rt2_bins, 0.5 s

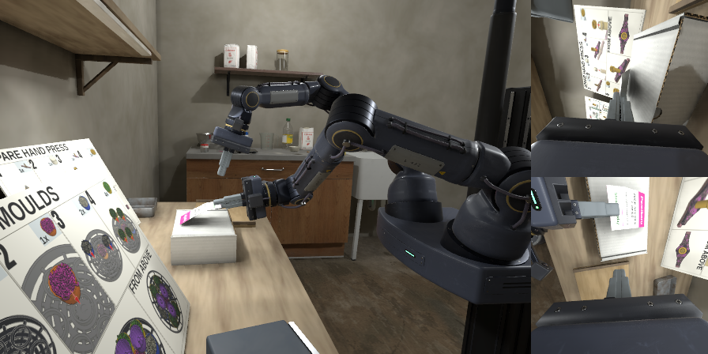R 636 -204 186, 29 2 -96, 95 8 29, 0. L 643 -92 116, 98 9 -17, -17 -1 -98, 0. Base. Camera 629 807 346, -12 -98 -17, -99 11 3

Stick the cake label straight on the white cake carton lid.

0 174 168 128 128 130 128 254 124 128 118 127 133 128 246 128 128 128
